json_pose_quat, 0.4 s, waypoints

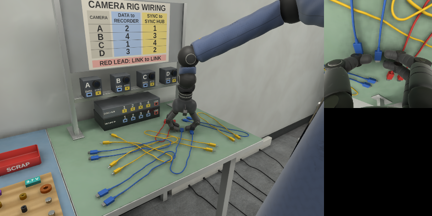R 791 -245 807, 14 -6 -99, 63 78 4, 27, tips 0 -26 158, 15 24 160, -15 24 160. Base. Camera 63 336 1296, 78 -50 -38, -53 -85 2
{"arm": {"position": [0.791, -0.245, 0.807], "rotation": [0.077, 0.333, 0.940, -0.007], "gripper": 0.027, "thumb": [0.000, -0.026, 0.158], "index": [0.015, 0.024, 0.160], "middle": [-0.015, 0.024, 0.160]}, "base": [0.000, 0.000, 0.000]}

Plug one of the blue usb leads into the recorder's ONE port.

{"arm": {"position": [0.779, -0.235, 0.806], "rotation": [0.078, 0.340, 0.937, -0.007], "thumb": [0.000, -0.026, 0.159], "middle": [-0.015, 0.023, 0.160]}, "base": [0.000, 0.001, 0.000]}
